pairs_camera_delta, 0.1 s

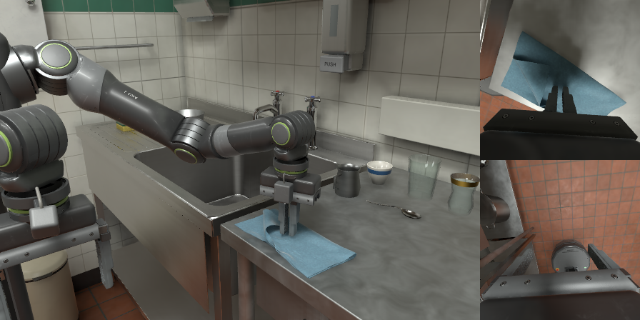R -232 173 485, 2 95 32, -80 21 -56, 110. L 100 140 778, 1 94 33, 88 15 -45, 9. Camera 1307, -3 -95 -32

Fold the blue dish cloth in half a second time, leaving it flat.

R: position x=+0 y=+0 z=+0 rotation rx=+0.0 ry=+0.0 rz=-0.1 | L: position x=+0 y=+7 z=+1 rotation rx=-0.2 ry=+0.1 rz=-0.1 grip=+1
